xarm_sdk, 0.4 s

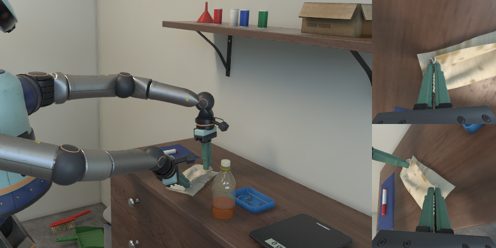R 509 285 32, 28 74 -61, 26 -67 -70, 2. L 552 453 32, 9 -4 -100, -45 -89 0, 2. Camera 727 -935 581, -17 95 -28, 98 19 3
right.set_servo_cartesian([509.1, 285.1, 32.2, -131.3, -22.2, -2.4])
right.set_gripper_position(17)
left.set_servo_cartesian([551.7, 453.1, 31.5, -179.9, -5.7, -26.7])
left.set_gripper_position(26)

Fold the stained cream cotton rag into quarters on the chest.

right.set_servo_cartesian([510.2, 284.8, 29.3, -131.4, -22.2, -2.4])
right.set_gripper_position(0)
left.set_servo_cartesian([553.1, 454.2, 22.9, -180.9, -3.9, -27.6])
left.set_gripper_position(56)
